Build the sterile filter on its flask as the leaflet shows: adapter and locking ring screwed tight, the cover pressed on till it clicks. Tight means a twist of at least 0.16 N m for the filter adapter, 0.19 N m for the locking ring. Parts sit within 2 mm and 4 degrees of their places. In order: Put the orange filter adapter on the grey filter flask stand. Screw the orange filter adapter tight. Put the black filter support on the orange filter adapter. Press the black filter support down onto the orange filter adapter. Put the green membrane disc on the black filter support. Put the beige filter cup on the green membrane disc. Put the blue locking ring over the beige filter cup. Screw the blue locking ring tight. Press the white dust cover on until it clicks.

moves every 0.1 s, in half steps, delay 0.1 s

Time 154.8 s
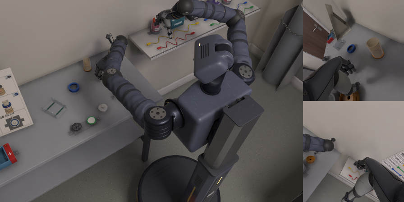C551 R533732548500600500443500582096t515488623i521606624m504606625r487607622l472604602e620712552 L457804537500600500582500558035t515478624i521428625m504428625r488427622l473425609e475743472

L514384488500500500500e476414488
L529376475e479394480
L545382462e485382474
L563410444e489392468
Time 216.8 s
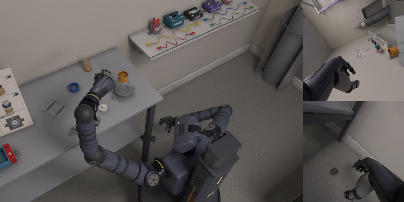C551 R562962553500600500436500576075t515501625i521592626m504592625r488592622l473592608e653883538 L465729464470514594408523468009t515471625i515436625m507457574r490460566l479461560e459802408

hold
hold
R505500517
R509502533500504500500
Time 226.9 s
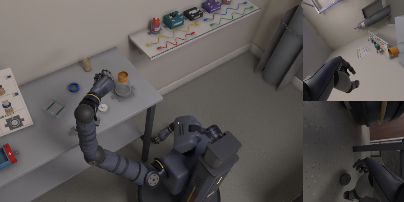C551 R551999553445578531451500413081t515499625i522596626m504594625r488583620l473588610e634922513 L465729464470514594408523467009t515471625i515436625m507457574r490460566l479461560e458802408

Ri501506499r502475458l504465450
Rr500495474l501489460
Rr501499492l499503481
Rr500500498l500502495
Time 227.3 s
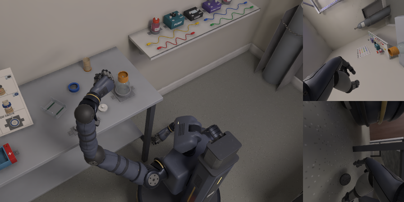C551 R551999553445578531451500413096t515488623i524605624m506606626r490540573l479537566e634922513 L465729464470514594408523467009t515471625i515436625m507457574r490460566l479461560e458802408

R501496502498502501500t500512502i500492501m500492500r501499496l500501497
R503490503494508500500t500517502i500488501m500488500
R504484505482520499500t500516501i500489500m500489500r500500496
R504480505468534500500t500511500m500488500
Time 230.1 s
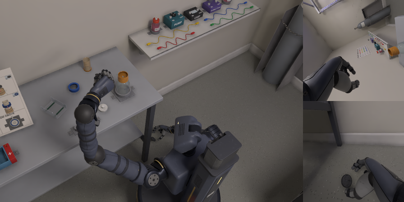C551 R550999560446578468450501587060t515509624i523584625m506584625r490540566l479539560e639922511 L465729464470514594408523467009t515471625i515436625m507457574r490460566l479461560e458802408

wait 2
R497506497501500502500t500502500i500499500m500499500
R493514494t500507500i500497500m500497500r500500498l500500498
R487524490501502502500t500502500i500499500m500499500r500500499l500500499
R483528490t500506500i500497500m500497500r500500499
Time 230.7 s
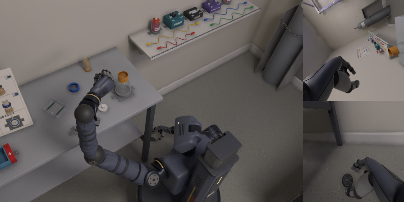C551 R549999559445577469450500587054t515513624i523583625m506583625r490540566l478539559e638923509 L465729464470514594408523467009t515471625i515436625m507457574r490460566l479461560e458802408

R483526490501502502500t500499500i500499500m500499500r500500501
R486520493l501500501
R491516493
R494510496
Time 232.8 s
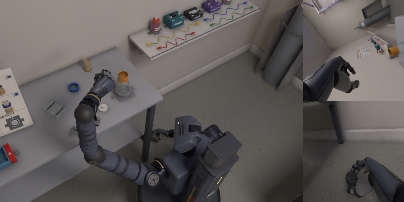C551 R545999556444577470451499587042t515518624i524574625m506575625r490540561l479540555e630927505 L465729464470514594408523467009t515471625i515436625m507457574r490460566l479461560e459802408

R500490500r500501498l500501498
R501478502
R503464501500496500500
R504452500502486499500r499501499
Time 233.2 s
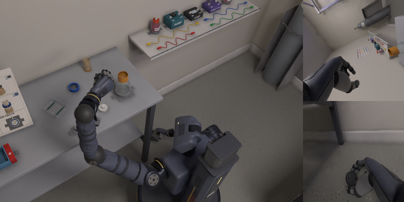C551 R545999556444577470451499587042t515518625i524574625m506575625r490541559l479541553e632926506 L465729464470514594408523467009t515471625i515436625m507457574r490460566l479461560e459802408

R509444501503470497500
R513442499503458497500
R513442501504454494500
R513446499508450493500
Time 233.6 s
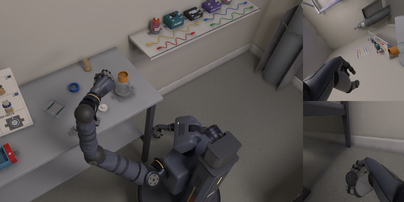C551 R548995556454579459432498573042t515518625i524574625m506575625r490541559l479541553e640919514 L465729464470514594408523467009t515471625i515436625m507457574r490460566l479461560e458802408

R514450498510448492500
R514452497508446494500
R515454500510446494500
R516456498511446495500
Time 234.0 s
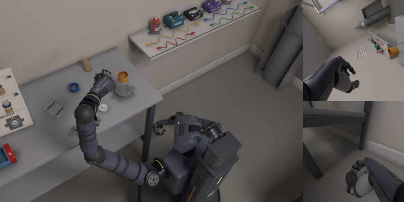C551 R552984555476584452409498542042t515518625i524574625m506575625r490541559l479541553e641912523 L465729464470514594408523467009t515471625i515436625m507457574r490460566l479461560e458802408

R516458496512446497500e485480526
R515458494512446497500e484482524
R515458494513444499500
R517460493515444500500
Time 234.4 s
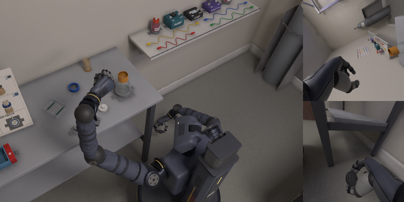C551 R556975554498590456400499502042t515518625i524574625m506575625r490541559l479541553e638907529 L465729464470514594408523467009t515471625i515436625m507457574r490460566l479461560e458802408

R519460492513446501500
R520460492514446503500
R520460492513446505500t501507499
R520458490513448505500
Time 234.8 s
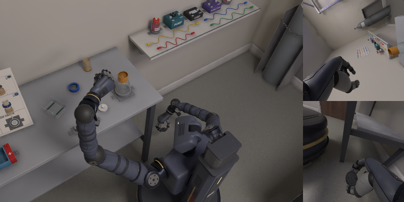C551 R561967553512594469408499461042t515518625i524574625m506575625r490541559l479541553e636903534 L465729464470514594408523467009t515471625i515436625m507457574r490460566l479461560e459802408

R521458489514448507500
R523456488512448508500
R524454490510450509500
R526452489509452511500
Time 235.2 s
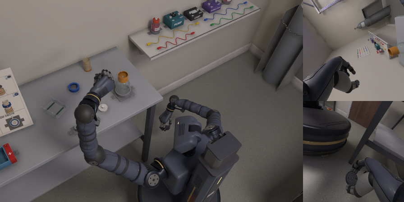C551 R566957551516597484430500429041t515518624i524574625m506575625r490541559l479541553e637898537 L465729464470514594408523467009t515471625i515436625m507457574r490460566l479461560e459802408

R530450488510454513500
R533444485511464515500
R534434484509476516500
R536430483506488515500
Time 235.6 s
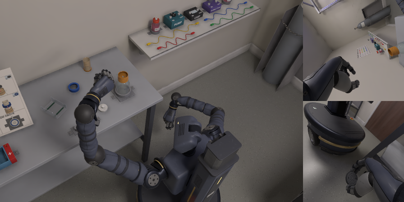C551 R572945549508600496455500411041t515518624i524574625m506575625r490541559l479541553e643892539 L465729464470514594408523467009t515471625i515436625m507457574r490460566l479461560e459802408

R536430483505496513500
R532436483503500507500
R523446486
R515460489498500501500
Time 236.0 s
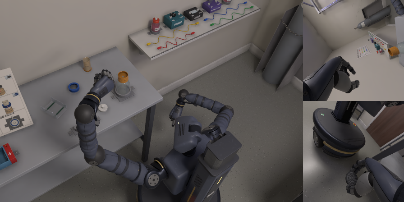C551 R579931545500600500458500409041t515518624i524574625m506575625r490541559l479541553e656884537 L465729464470514594408523467009t515471625i515436625m507457574r490460566l479461560e459802408

R510472492
R507482495
R504490498
R502494499
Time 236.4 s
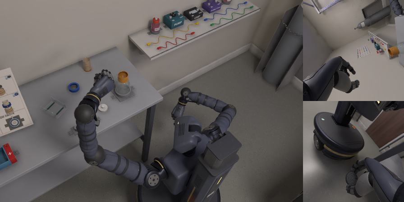C551 R581925544500600500458500409041t515518624i524574625m506575625r490541559l479541553e659880536 L465729464470514594408523467009t515471625i515436625m507457574r490460566l479461560e459802408

hold
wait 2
R500498500 L500498500
R500494500e499498498 L500494500e500494500
R500488500e499490498 L500488500e498488501
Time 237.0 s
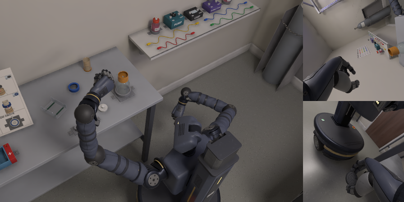C551 R581925544500600500458500409041t515518624i524574625m506575625r490541559l479541553e659880536 L465729464470514594408523467009t515471625i515436625m507457574r490460566l479461560e459802408

R500482500e500480500 L500480500e498482501
R500474500e500474500 L500474500e500474500
R500468500e500468500 L500468500e499468498
R500462500e500462500 L502462499e499464498
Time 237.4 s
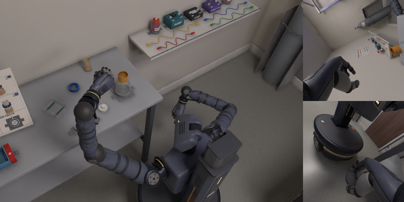C551 R581921544500600500458500409041t515518624i524574625m506575625r490541559l479541553e659876536 L465725464470514594408523467009t515471625i515436625m507457574r490460566l479461560e459798409

R500456500e500458500 L499458498e500458500
R500452500e500456500 L499452498e505452502
R500450500e501456502 L500448500e508448503
R500452500e500456500 L502452499e505452502
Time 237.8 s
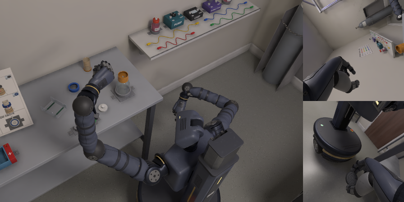C551 R581911544500600500458500409041t515518624i524574625m506575625r490541559l479541553e659867536 L465715464470514594408523467009t515471625i515436625m507457574r490460566l479461560e459788409

R500456500e500458500 L500456500e502456499
R500458500e500458500 L498458501e500458500
R500460500e500458500 L500458500e498460501
R500460500e500458500 L502460499e497460499
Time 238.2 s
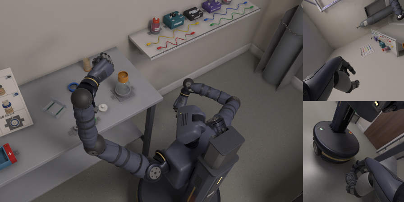C551 R581901544500600500458500409041t515518624i524574625m506575625r490541559l479541553e659858536 L465705464470514594408523467009t515471625i515436625m507457574r490460566l479461560e460778409

R500458500e500458500 L500458500e500460500
R500456500e500458500 L500456500e503456501
R500458500e500460500 L500458500e500458500
R500458500e500458500 L500458500e500458500
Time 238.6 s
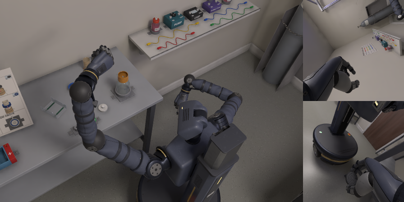C551 R581892544500600500458500409041t515518624i524574625m506575625r490541559l479541553e659849536 L465696464470514594408523467009t515471625i515436625m507457574r490460566l479461560e460769409

R500460500e500458500 L500460500e497460499
R500456500e500458500 L500458500e500458500
R500458500e500460500 L500458500e500458500
R500460500e500458500 L500460500e500460500
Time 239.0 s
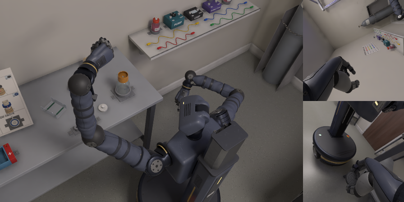C551 R581883544500600500458500409041t515518624i524574625m506575625r490541559l479541553e659840536 L465687464470514594408523467009t515471625i515436625m507457574r490460566l479461560e460760409

R500462500e500460500 L502460499e500462500
R500460500e500460500 L500460500e500460500
R499460498e500460500 L500460500e500460500
R500460500e500460500 L500460500e497462499
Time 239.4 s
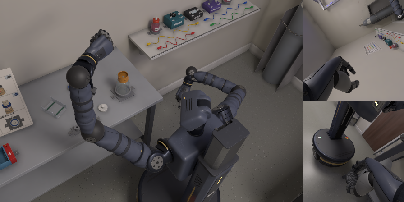C551 R581874544500600500458500409041t515518624i524574625m506575625r490541559l479541553e659831536 L465678464470514594408523467009t515471625i515436625m507457574r490460566l479461560e460751409

R500458500e500458500 L499458498e500458500
R500458500e500458500 L499458498e500458500
R500460500e500460500 L502460499e498460501
R500458500e500460500 L502458499e500460500
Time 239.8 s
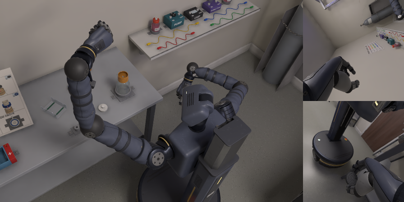C551 R581865544500600500458500409041t515518624i524574625m506575625r490541559l479541553e659822536 L465669464470514594408523467009t515471625i515436625m507457574r490460566l479461560e460742409

R500460500e500460500 L500460500e500460500
R500462500e502460499 L500462500e497462499
R500460500e502460499 L500460500e497460499
R500458500e500458500 L500458500e500458500
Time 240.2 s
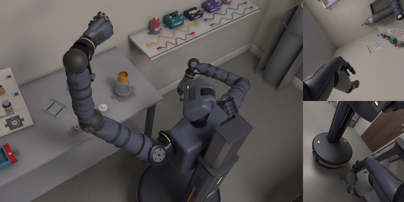C551 R581856544500600500458500409041t515518624i524574625m506575625r490541559l479541553e659813536 L465660464470514594408523467009t515471625i515436625m507457574r490460566l479461560e460733409

R500458500e500458500 L500458500e500458500
R500456500e500458500 L500456500e502456499
R502458499e502458499 L500458500e500458500
R500458500e502458499 L500460500e500460500
